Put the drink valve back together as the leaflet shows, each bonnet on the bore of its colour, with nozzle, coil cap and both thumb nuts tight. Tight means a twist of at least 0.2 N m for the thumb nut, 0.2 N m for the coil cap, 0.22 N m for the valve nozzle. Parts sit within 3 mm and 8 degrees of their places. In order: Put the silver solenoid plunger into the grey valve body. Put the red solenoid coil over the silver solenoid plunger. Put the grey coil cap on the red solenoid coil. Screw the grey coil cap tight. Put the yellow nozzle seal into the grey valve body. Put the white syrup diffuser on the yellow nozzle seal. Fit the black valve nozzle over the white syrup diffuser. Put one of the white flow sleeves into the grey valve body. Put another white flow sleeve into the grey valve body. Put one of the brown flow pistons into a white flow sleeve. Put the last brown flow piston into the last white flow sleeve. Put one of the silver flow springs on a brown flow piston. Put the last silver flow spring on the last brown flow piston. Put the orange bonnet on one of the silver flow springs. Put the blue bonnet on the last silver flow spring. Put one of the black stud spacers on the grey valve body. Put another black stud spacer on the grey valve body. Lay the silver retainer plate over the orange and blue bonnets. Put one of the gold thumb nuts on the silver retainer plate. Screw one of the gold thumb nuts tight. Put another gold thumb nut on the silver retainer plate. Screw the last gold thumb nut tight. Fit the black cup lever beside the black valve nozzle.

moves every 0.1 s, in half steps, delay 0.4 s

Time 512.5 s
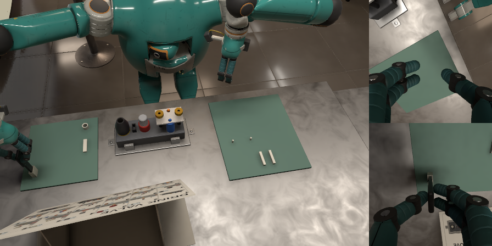C555 R385677344500600500599500516006t500488646i512511647m488511647e365634415 L533656404500600500538500593031t500524645i512477646m488477647e599621431

R500498500
R500496500
R500492500
R500492500
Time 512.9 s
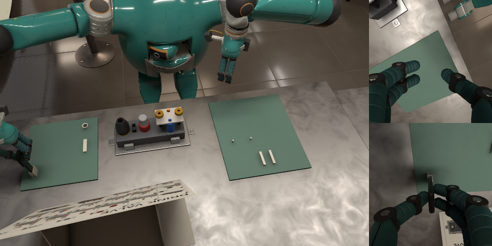C555 R385677344500600500599500516003t500491645i512511646m488511647e365634415 L533656404500600500538500593031t500524645i512477646m488477647e599621431

R500492500
R501492502
R501488502
R498482501
R500476500
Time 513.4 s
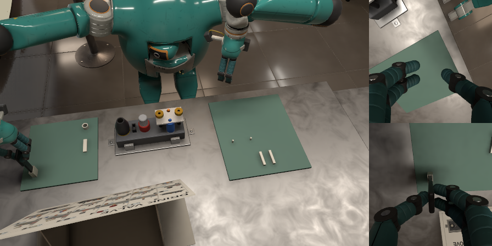C555 R385676344500600500599500516003t500491645i512511646m488511647e365633414 L533656404500600500538500593031t500524645i512477646m488477647e599621431

R500470500
R502462499
R504454503
R514458506
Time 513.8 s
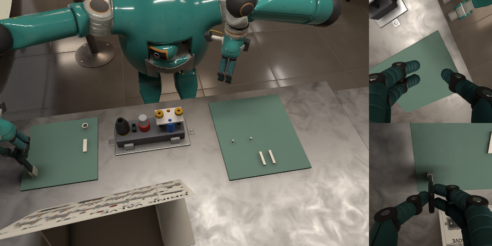C555 R384672344500600500599500516003t500491645i512511646m488510647e365632414 L533656404500600500538500593031t500524645i512477646m488477647e599621431

R529466513e506484499
R539476516
R543482519
R545484520
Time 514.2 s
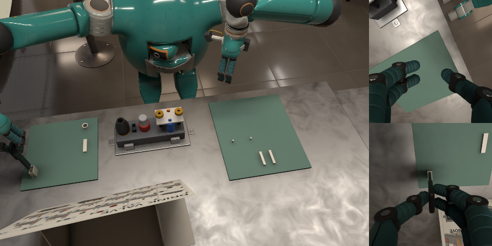C555 R385665345500600500599500516003t500491645i512511646m488511647e367631413 L533656404500600500538500593031t500524645i512477646m488477647e599621431

R545486518
R545486518
R545484518
R545484520
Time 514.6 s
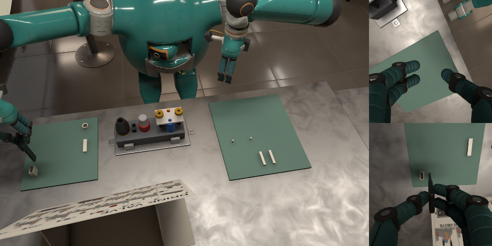C555 R393659348500600500599500516003t500491645i512511646m488511647e368628413 L533656404500600500538500593031t500524645i512477646m488477647e599621431

R545484520e508486498
R543484519e509480500
R543484519e508482498
R543486519
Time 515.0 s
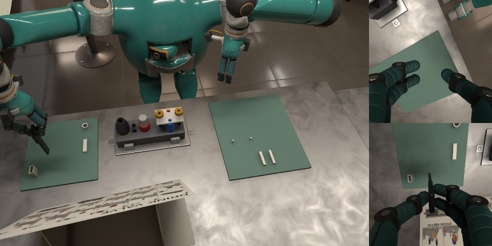C555 R404655352500600500599500516003t500491645i512511646m488511647e369627411 L533656404500600500538500593031t500524645i512477646m488477647e599621431

R545486518
R545486518e515484495
R545482518e514478497
R543484519e515480495
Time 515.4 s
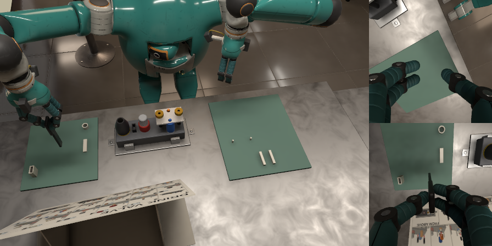C555 R412652356499600500599501516003t500491645i512511646m488511647e371624411 L533656404500600500538500593031t500524645i512477646m488477647e599621431

R545484518499500498500e516478497
R545490518e516482497
R544488521
R545490520
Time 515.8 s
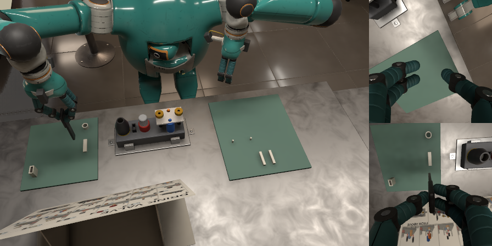C555 R422649360499600500599501516003t500491645i512511646m488511647e374621409 L534657404500600500538500593031t500524645i512477646m488477647e599621431

R545496520t500512495i500490496m500488495
R547500519
R547500519
R547500519
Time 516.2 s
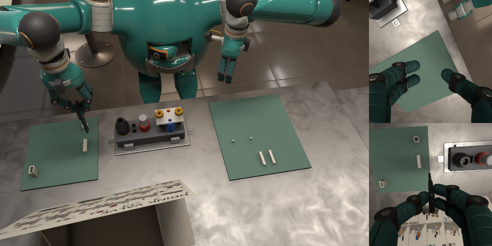C555 R431646365500600500599500516003t500491645i512511646m488511647e378617408 L533656404500600500538500593031t500524645i512477646m488477647e599621431

R545500520
R545500520
R545500520e526486489
R545500520
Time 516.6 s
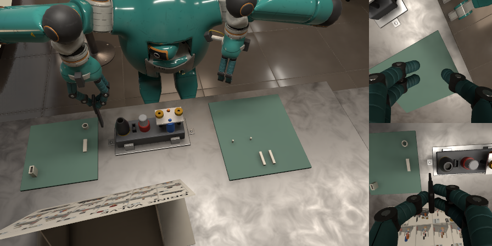C555 R442646369500600500599500516003t500491646i512511646m488510647e382615405 L533656404500600500538500593031t500524645i512477646m488477647e599621431

R545500520
R537510515
R524522508
R511528504
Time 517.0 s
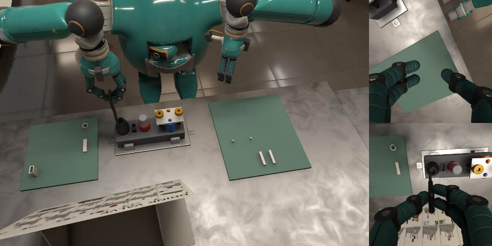C555 R453646374500600500599500516003t500491646i512511646m488510647e389613402 L533656404500600500538500593031t500524645i512477646m488477647e599621431

R503526501
R500518500
R500512500
hold
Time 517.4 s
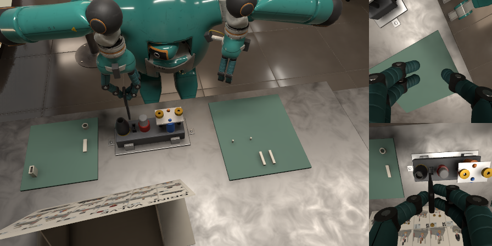C555 R460649377500600500599500516003t500491646i512511646m488510647e392613400 L533657404500600500538500592031t500524645i512477646m488477647e599621431

R500502500
hold
hold
hold
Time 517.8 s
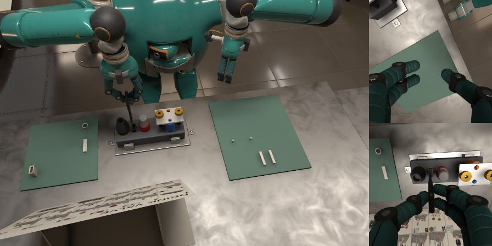C555 R460652377500600500599500516003t500491646i512511646m488510647e392615399 L533656404500600500538500592031t500524645i512477646m488477647e599621431

hold
R500504500499500498500
R500508500
R498512501499498498500
R498512501499498498500
R498512501499498498500
R500510500499498498500
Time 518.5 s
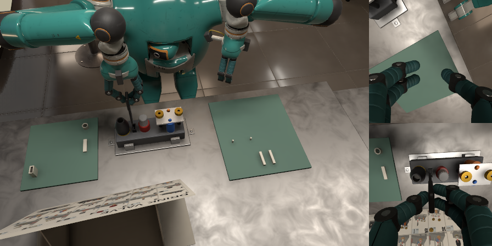C555 R460653377501600499599499516003t500491646i512511646m488510647e391615399 L533656404500600500538500593031t500524645i512477646m488477647e599621431

R500510500
R500510500
R498510501
R498508501
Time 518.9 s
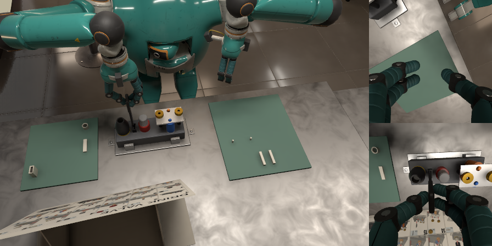C555 R460656377502600499598498517003t500491646i512511646m488510647e390616400 L533656404500600500538500593031t500524645i512477646m488477647e599621431

R500508500
R500508500
R500508500
R500506500
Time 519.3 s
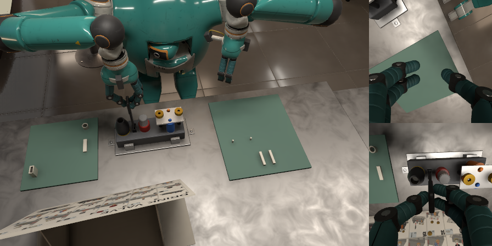C555 R460658377502600499598498518003t500491646i512511646m488510647e389617400 L533656404500600500538500593031t500524645i512477646m488477647e599621431

R501504502
R501504502
R500504500
R500504500e497496504
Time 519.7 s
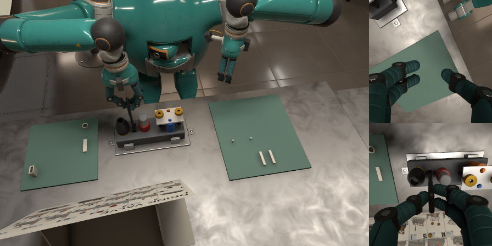C555 R460660377502600499598498518003t500491646i512511646m488510647e389618399 L533656404500600500538500593031t500524645i512477646m488477647e599621431

R500504500
R500504500
hold
R500504500
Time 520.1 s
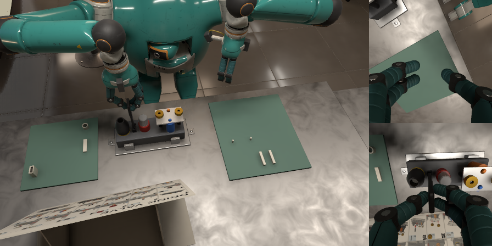C555 R460661377502600499598498518003t500491646i512511646m488510647e388618399 L533656404500600500538500593031t500524645i512477646m488477647e599621431

R500506500
R500506500
R500504500
R500504500
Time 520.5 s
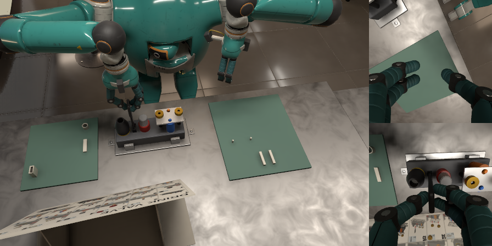C555 R460661377502600499598498518003t500491646i512511646m488510647e388618400 L533656404500600500538500593031t500524645i512477646m488477647e599621431

R500504500
R500504500
R500504500
R500506500
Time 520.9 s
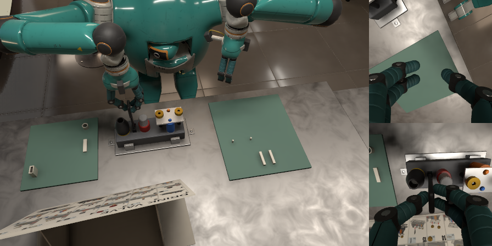C555 R460663377502600499598498518003t500491646i512511646m488510647e388619399 L533656404500600500538500593031t500524645i512477646m488477647e599621431

R500506500
hold
R500500500
hold
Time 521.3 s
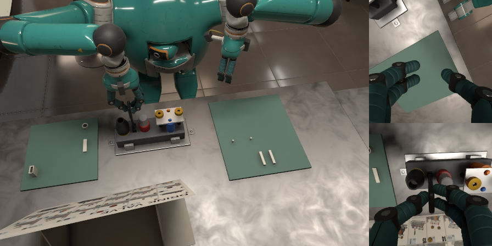C555 R460663377502600499598498518003t500491646i512511646m488510647e388619399 L533656404500600500538500593031t500524645i512477646m488477647e599621431

hold
hold
hold
hold
R500500500
R500502500
hold
R500504500
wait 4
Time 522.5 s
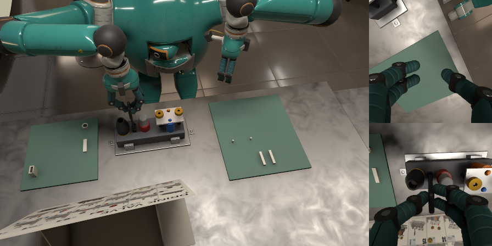C555 R460664377502600499598498518003t500491646i512511646m488510647e388619399 L533657404500600500538500593031t500524645i512477646m488477647e599621431

hold
R500502500
R500500500
hold
R500498500
R500496500
hold
R500496500
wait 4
R500498500t500506498i500495498m500494498
R500500500t500500499i500499500m500499500
Rt500499500i500502500m500501500
Rt500498500i500503500m500503500
R500496500t500497500i500504500m500504500
R500490500t500491500i500508500m500508500
R500478500t500484499i500515500m500514499
R500466500t500478499i500522500m500521499
R500452500t500476499i500525500m500524499
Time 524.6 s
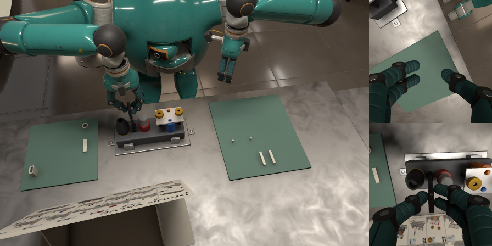C555 R460663377502600499598498518009t500488646i512514646m488513647e388619399 L533656404500600500538500592031t500524645i512477646m488477647e599621431

R495446504t500483500i500516500
R480454514m500510500
R464468527
R454480534
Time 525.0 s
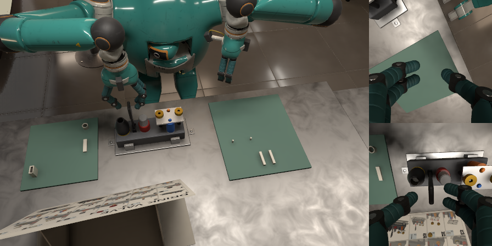C555 R460656377503600499598498518052t500465645i512535647m488533647e389617400 L533656404500600500538500593031t500524645i512477646m488477647e599621431

R452486535
R453488536e456496537
R453490536
R453490536
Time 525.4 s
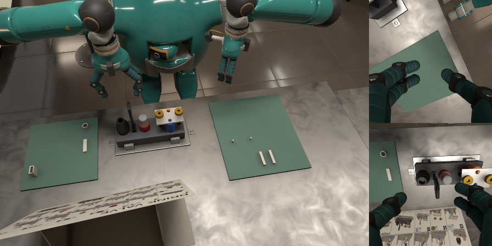C555 R454649381503600498598498518070t500456646i512543647m488543647e387615402 L533656404500600500538500592031t500524645i512477646m488477647e599621431

R454488534
R460490528
R469494522
R478496515
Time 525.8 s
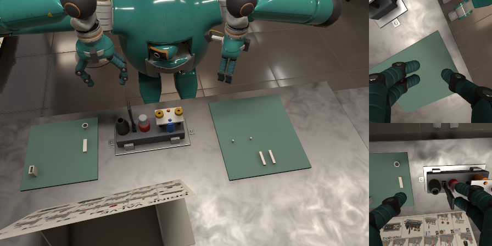C555 R443646390503600498598498518070t500456646i512543647m488543647e375614412 L533656404500600500538500593031t500524645i512477646m488477647e599621431

R487496509
R495498504
hold
hold
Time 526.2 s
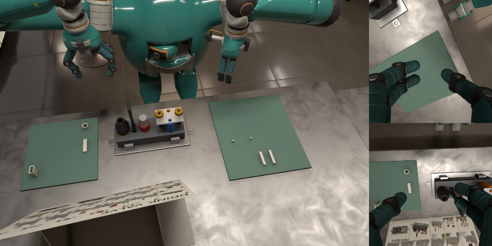C555 R436645395503600498598498518070t500456646i512543647m488543647e370615417 L533656404500600500538500593031t500524645i512477646m488477647e599621431

R500500500
hold
hold
hold
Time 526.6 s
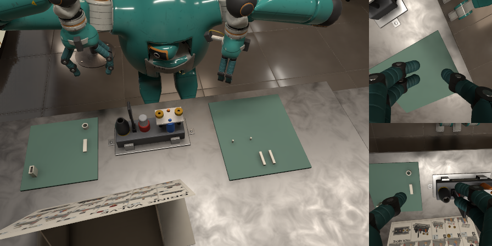C555 R435644395502600499598498518070t500456646i512543647m488543647e369616418 L533656404500600500538500593031t500524645i512477646m488477647e599621431

hold
hold
hold
hold
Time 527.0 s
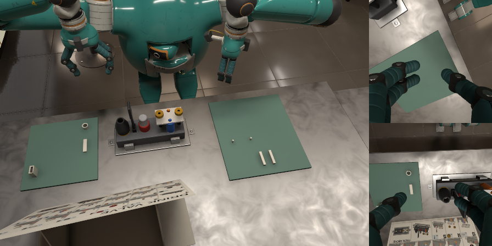C555 R435644395502600499598498518070t500456646i512543647m488543647e369616418 L533656404500600500538500593031t500524645i512477646m488477647e599621431

hold
